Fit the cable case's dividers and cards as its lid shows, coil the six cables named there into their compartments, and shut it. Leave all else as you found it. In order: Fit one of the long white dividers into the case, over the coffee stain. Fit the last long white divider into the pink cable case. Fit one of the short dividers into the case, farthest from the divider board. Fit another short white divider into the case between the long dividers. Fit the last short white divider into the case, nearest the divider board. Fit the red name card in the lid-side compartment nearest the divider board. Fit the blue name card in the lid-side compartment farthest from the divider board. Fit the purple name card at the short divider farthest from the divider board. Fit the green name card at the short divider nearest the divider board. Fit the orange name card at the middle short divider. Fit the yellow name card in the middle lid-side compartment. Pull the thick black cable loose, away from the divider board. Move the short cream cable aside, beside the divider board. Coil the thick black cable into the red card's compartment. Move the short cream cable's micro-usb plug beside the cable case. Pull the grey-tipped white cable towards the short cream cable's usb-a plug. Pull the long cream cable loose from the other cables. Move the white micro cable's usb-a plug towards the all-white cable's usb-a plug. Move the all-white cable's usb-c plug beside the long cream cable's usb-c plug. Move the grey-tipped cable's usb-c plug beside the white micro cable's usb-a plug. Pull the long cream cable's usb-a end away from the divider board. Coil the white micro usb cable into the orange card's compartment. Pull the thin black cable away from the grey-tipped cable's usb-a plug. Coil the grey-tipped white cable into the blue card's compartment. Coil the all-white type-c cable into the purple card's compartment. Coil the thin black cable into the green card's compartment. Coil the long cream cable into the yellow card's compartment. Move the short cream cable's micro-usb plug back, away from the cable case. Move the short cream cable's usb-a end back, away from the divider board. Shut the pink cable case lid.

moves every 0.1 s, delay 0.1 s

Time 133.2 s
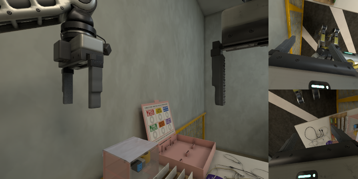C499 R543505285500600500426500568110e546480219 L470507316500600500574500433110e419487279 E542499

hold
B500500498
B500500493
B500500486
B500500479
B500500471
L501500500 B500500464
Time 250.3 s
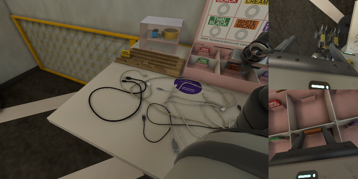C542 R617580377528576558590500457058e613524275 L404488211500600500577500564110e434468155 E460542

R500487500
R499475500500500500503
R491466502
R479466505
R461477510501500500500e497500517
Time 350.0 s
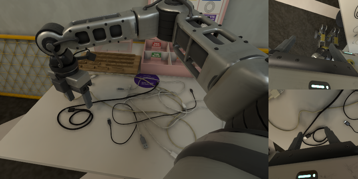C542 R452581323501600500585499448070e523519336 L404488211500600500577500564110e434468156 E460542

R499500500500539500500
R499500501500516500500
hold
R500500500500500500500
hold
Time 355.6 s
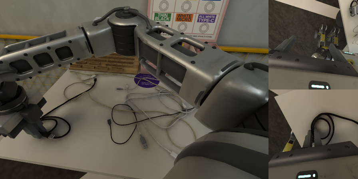C542 R431586297499600500505500600008e496523324 L404488211500600500577500564110e434468156 E460542

R535500510500441499500
R534500514500441499500
R531500518500441500500
R528500521500440500500
R523500524500440500500
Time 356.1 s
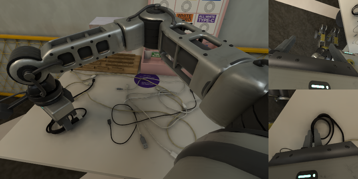C542 R449586304499600500414499552008e513523334 L404488211500600500577500564110e434468156 E460542

R519500526500440499500
R514501526500441500500e520500505
R510501525500441500500e517500504
R506502523501440500500e510501502
R502503520501440500500e506502501
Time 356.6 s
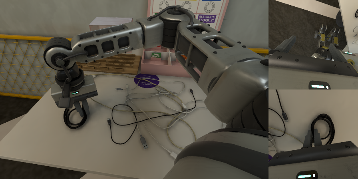C542 R457587317500600499414500449008e526525337 L404489211500600500577500564110e434468155 E460542

R500503517500441500500
R498502513500442500500
R498503509500450500500
R498502505501462500500
R499501502500478500500
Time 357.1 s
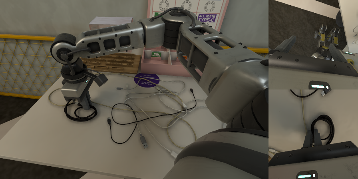C542 R457587324500600500495500400008e527525338 L404488211500600500577500564110e434468156 E460542

hold
hold
hold
R500500500500500500509
hold
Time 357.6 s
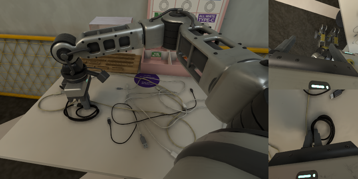C542 R457588325500600500508500400008e527526338 L404488211500600500577500564110e434468156 E460542

hold
hold
R500499500
R500493500
R500487500500504501500
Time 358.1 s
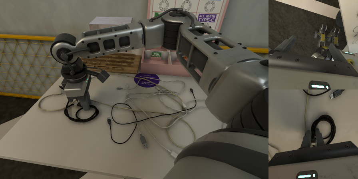C542 R457587325501600500508500400017e527526338 L404488211500600500577500564110e434468156 E460542

R500484500500523501500
R500486500500545500540e499488499
R499491500500556499540
R498497500500558499540
R499500501500558500517
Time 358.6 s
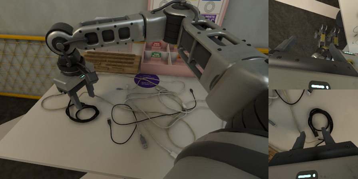C542 R456581325500600500447500415062e528522338 L404488211500600500577500564110e434468156 E460542

R499500501500558500500
R499500501500558500500
R498500500500558500500
R498500500500558500500e498494499
R498500500500558500500
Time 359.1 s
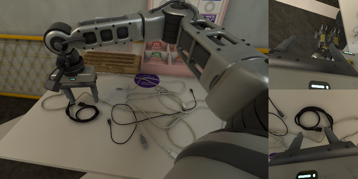C542 R456581325500600500400500505070e527522337 L404488211500600500577500564110e434468156 E460542

R498499501500558500500
R498499501500558500500
R499500500500558500500
R499500500500558500500
R498500500500558500500e499494499
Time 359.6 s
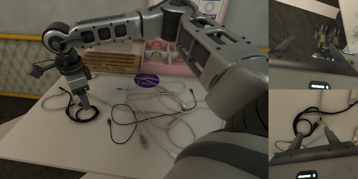C542 R455581325500600500456500590070e526520337 L404488211500600500577500564110e434468156 E460542

R498500501500559500500
R498500501500559500500
R499500501500558500500
R499499500500558500500
R498499500500558500500
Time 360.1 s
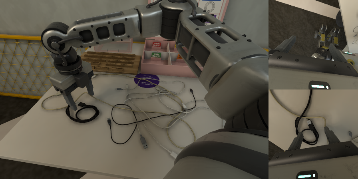C542 R454581326500600500557500582070e525518337 L404488211500600500577500564110e434468155 E460542

R498500500500558500500e497493498
R499500500500558500500
R499499501500558500500
R498500500500558500500
R498500500500558500500
